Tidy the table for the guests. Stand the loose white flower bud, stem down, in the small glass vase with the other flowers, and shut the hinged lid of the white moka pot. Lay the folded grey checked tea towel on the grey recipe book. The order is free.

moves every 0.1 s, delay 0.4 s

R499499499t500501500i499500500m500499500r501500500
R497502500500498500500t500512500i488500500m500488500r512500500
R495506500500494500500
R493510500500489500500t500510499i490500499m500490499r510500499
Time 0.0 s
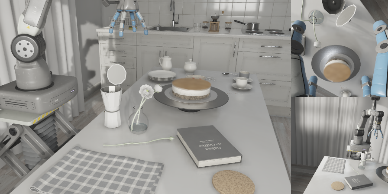C521 R484537510501600500530500595126t500427623i572500623m500572623r428500623e416487503

R491515501500485500500t500507499i490500499m500490499r510500499
R490518502500483500500t500506500i489500500m500489500r511500500
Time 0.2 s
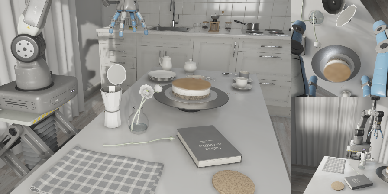C521 R484538510501600500530500596126t500428623i571500623m500571623r429500623e416487503

R490519502501482500500t500505500i488500500m500488500r512500500
R489520501501482501500t500506500i488500500m500488500r512500500
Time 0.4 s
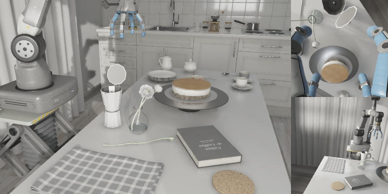C521 R483540510501600500524500597110t500438624i561500624m500561624r439500624e415487503

R489520501500482500500t500507500i488500500m500488500r512500500
R489520502500481500500t500508500i488500500m500488500r512500500
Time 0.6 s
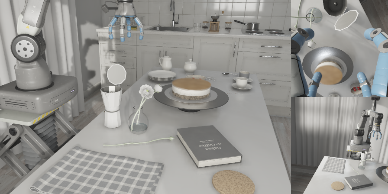C521 R481544510501600500512500599100t500442623i556500623m500556623r444500623e414486503

R488520502500481500500t500508500i494500500m500494500r506500500
R489519501500483500500t500509500i495500500m500495500r505500500
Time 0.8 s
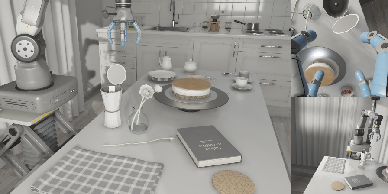C521 R479548511500600500498500600090t500446623i549500623m500549623r451500623e412486503

R491518501500484500500t500511500i496500500m500496500r504500500
R493514500500487500500t500503500i493500499m500493499r507500499
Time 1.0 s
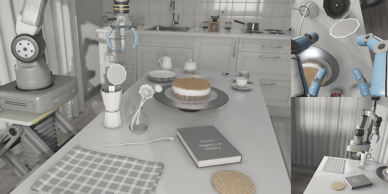C521 R477553511500600500484500599079t500450623i542500623m500542623r458500623e411485503

R495509500501491500500t500511497i480500494m500480494r520500494
R497505499t500504499i495500499m500495499r505500499
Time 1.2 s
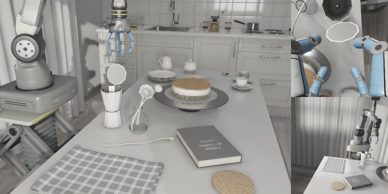C521 R475558512500600500470500595070t500455623i538500623m500538623r462500623e410485503

R498501499500499500500t500512498i488500497m500488497r512500497
Rt500499502i510500503m500510503r490500503
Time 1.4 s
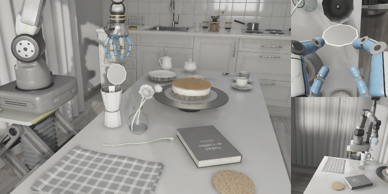C521 R473562513500600500459500591061t500462623i536500623m500536623r464500623e409485503

R499499499
hold
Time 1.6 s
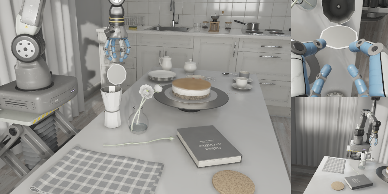C521 R473564513500600500454499589047t500466622i526500621m500526621r474500621e409484503

hold
Rt500499500
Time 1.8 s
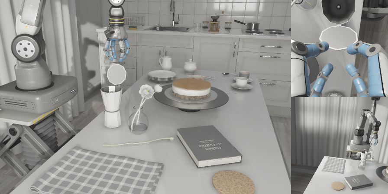C521 R473564513500600500453500588040t500470621i523500621m500523621r477500621e409485503

R498498499
hold
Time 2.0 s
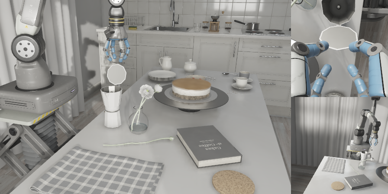C521 R473564513500600500453500588051t500467623i531500623m500531623r469500623e409485503

hold
R499500498
R498507496
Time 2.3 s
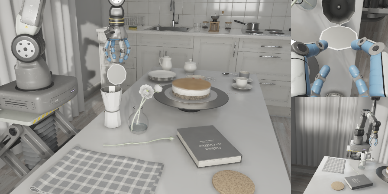C521 R473564512500600500453500588054t500466623i534500623m500534623r466500623e409485503

R497514495
R497518494
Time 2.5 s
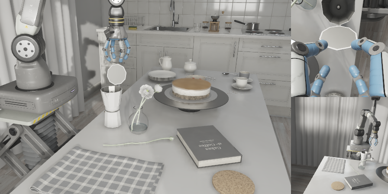C521 R472564512500600500453500588055t500466623i534500623m500534623r466500623e409484503

R497518492
R495512487501500499500
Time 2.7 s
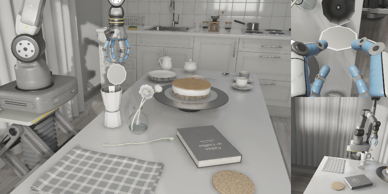C521 R472565512500600500453500588055t500466623i534500623m500534623r466500623e409484503

R494506482503500498500
R493503480505500498500
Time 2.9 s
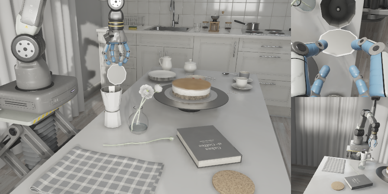C521 R472568511499600500453500588055t500466623i534500623m500534623r466500623e410485503

R493503479507500498500
R493505480510500497500
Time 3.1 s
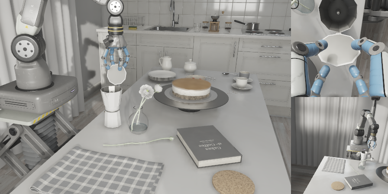C521 R471572509500600500453499588055t500466623i534500623m500534623r466500623e411485502

R493508481512500497500
R494512482512500496500
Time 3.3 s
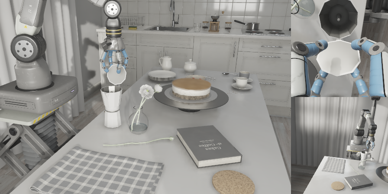C521 R471573506501600502453498588055t500466623i534500623m500534623r466500623e410485501

R495514484512500496500
R495513486510500496500
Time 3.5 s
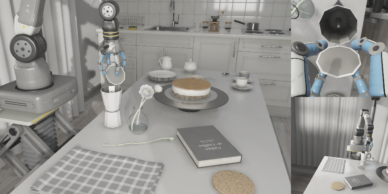C521 R469575501503600510453493588055t500466623i534500623m500534623r466500623e408484499

R495511487508500497500
R494504485
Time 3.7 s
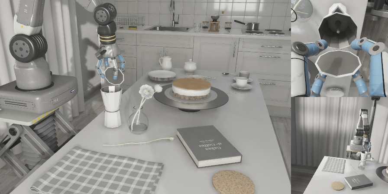C521 R468577497505598519453486587055t500466623i534500623m500534623r466500623e408484497

R494496482501500500500
R494489482
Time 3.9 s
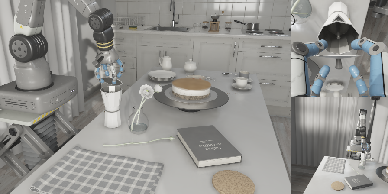C521 R467580494508596528453479586055t500466623i534500623m500534623r466500623e409485494

R494485484
R495484487
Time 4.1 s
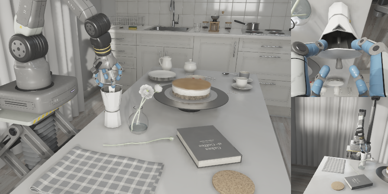C521 R466583491510594532452476584055t500466623i534500623m500534623r466500623e411485492

R496485490
R498491495
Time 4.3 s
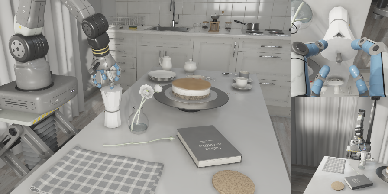C521 R465581487510594533452476584055t500466623i534500623m500534623r466500623e410486491

hold
hold
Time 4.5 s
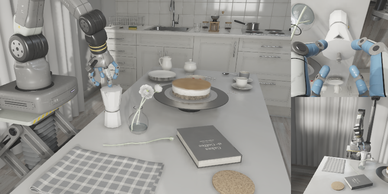C521 R463578484510594533452476584055t500466623i534500623m500534623r466500623e409485490

hold
hold
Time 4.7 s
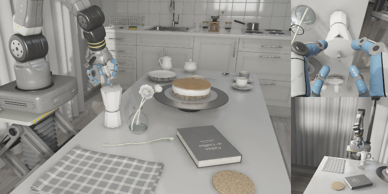C521 R463576482510594532452476584055t500466623i534500623m500534623r466500623e407485490

hold
R511499499498497500500t500512500i488500500m500488500r512500500
R524499499495495501500t500504499i494500499m500494499r506500499
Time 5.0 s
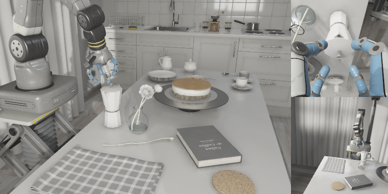C521 R463575482510594532452476584055t500466623i534500623m500534623r466500623e407484490

R537501500492492502500t500513496i482500494m500482494r518500494
R546502500490490501500t500506500i495500500m500495500r505500500
R551502501489490501500t500503501
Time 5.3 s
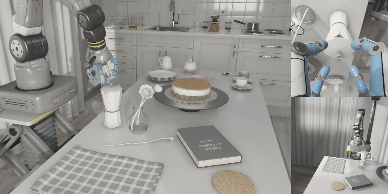C521 R464575482510594532452476584055t500466623i534500623m500534623r466500623e407484490

R552501503488490501500t500501502i501500503m500501503r499500503
R553502504487490501500t500507497i489500496m500489496r511500496
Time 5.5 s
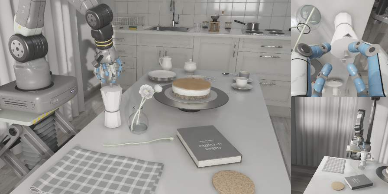C521 R470575482507596528448479583041t500472623i527500623m500527623r473500623e411486490

R553503503486490500500t500501499i498500499m500498499r502500499
R552507500485489498500t500499501i501500501m500501501r499500501
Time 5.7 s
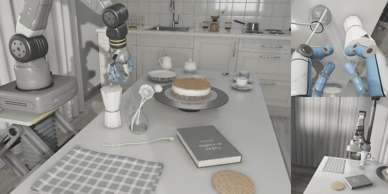C521 R481576482503598521441485580030t500478622i521500622m500521621r479500621e419489489

R550512495486488497500t500497502i505500502m500505502r495500502
R544520488486488497500
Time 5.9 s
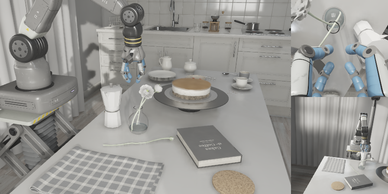C521 R493576482501599512435491576031t500478623i522500623m500522623r478500623e428494490

R536529483487489497500
R523538480488493499500
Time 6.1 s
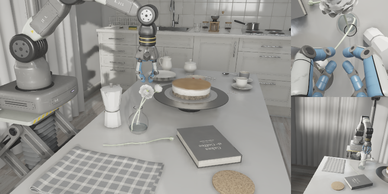C521 R502577482499600504431497573022t500482621i517500621m500517621r483500621e438502492

R509545479489496502500
R497548480491498504500
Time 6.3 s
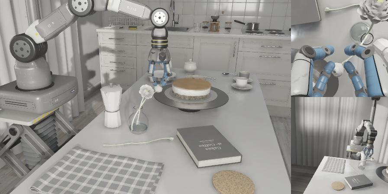C521 R516581481501600490423507564029t500479623i521500623m500521623r479500623e446511493

R490548481493501504500
R486544481497502503500
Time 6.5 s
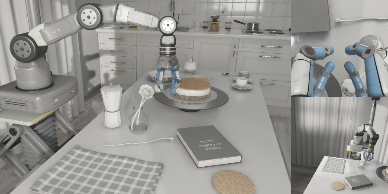C521 R523588477503598481419514557029t500479623i521500623m500521623r479500623e452522494

R484538483500501503500
R486527486501501502500
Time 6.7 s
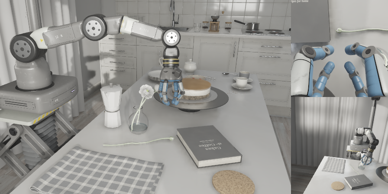C521 R524596473502597475418516555029t500479623i521500623m500521623r479500623e456532494

R490516491502501500500
R494507495
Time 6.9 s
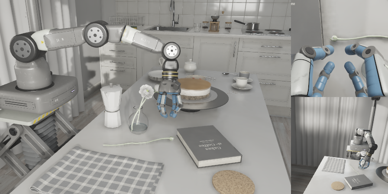C521 R522610468497595470418515555030t500479623i521500623m500521623r479500623e457538493

hold
R499499500
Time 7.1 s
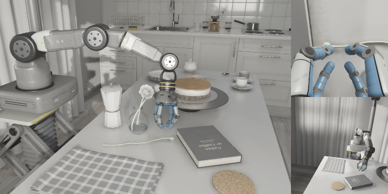C521 R519618465495595470418513555030t500479623i521500623m500521623r479500623e457540491

hold
R499500500
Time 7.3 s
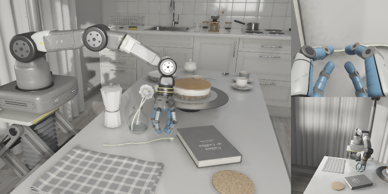C521 R517620463495596471418512556030t500479623i521500623m500521623r479500623e457541490

R498504499
R498508498
R498510498
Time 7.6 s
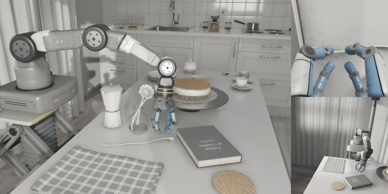C521 R517621463495596472418512556030t500479623i521500623m500521623r479500623e457540489

R499510498
R499510499
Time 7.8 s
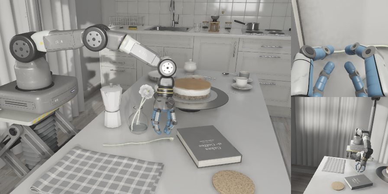C521 R517621463495596472418512556030t500479623i521500623m500521623r479500623e457541489

R498508499
R498504499
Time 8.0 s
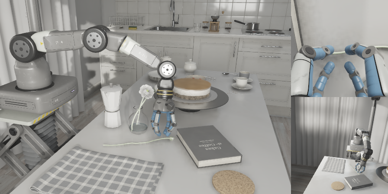C521 R517623463495596472418512556030t500479623i521500623m500521623r479500623e457542489

Rr497500502
hold
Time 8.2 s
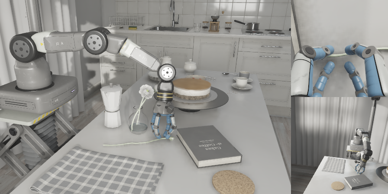C521 R517626462495596472418512556030t500479623i521500623m500521623r479500623e457544489

Rr496500503
Rt500505500i495500500m500496500r500500502
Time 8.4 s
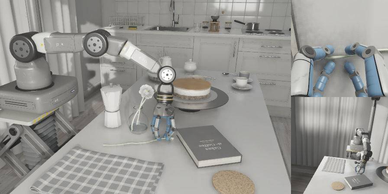C521 R517627463495596472418513556030t500479623i521500623m500521623r481500622e458545489

Rr501500502
Rt500505500i495500500m500496500r502500501
Rt500505500i495500500m500496501r502500502
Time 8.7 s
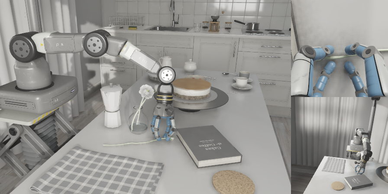C521 R517627463496596472418513556029t500479623i521500623m500521623r481500621e458545489

Rt500505500i495500500m500496501r502500502
Rt500505500i495500500m500496501r502500502
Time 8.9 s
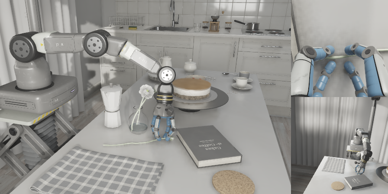C521 R517627463496596472418513556025t500481623i520500623m500520623r483500622e458545489

Rt500505500i495500500m500495500r503500501
Rt500505500i495500500m500495500r503500501
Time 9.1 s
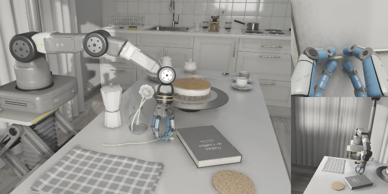C521 R517627462495596472418513556020t500484623i517500623m500517622r485500622e458545489

Rt500500499i495500500m500495500r498500501
Ri499500499m500495500
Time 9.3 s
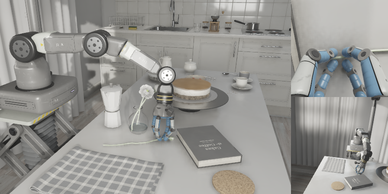C521 R517627462495596472418513556015t500486623i515500623m500515623r487500622e458545489

Rt500505498i495500498m500497499r503500499
Rt500508497i492500496m500495497r507500497
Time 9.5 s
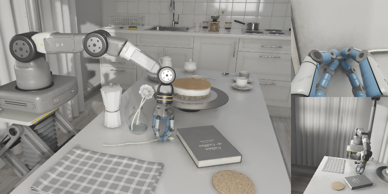C521 R517627462495596472418513556009t500489624i512500623m500511623r490500622e458545489

hold
hold
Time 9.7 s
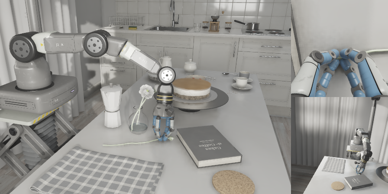C521 R517627462495596472418513556007t500489624i511500624m500510623r490500623e458545489

R499491501m500495497
R501480502499500500500t500505498
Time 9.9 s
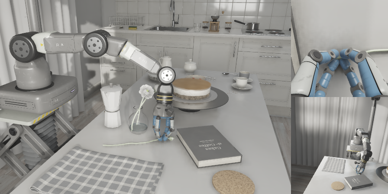C521 R517627462495596472418513556006t500490623i510500624m500509623r490500623e458545489

R506472503495500498500i495500497
R512469503490500497500
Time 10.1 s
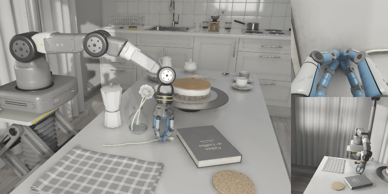C521 R517628462495596472418513556005t500491623i509500623m500509623r491500622e458546489

R518462499487500495500
R520458494485501492500
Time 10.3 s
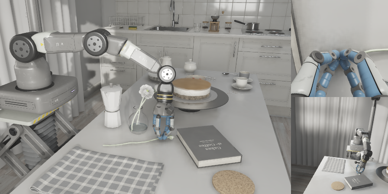C521 R517625463495596471418513556004t500491623i508500623m500509623r490500623e457544489

R518457488486501491500
R514460486488501491500i497499498m499496498r506499497
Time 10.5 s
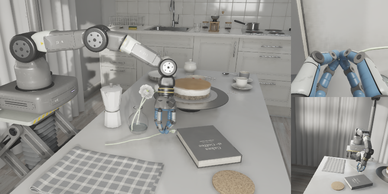C521 R519619463497594466418517555004t500491624i508500623m500508622r490500623e457541490

R508470487492501492500i497499498m499496498r506499497
R504481491495501495500i497499499m498496498r507499497
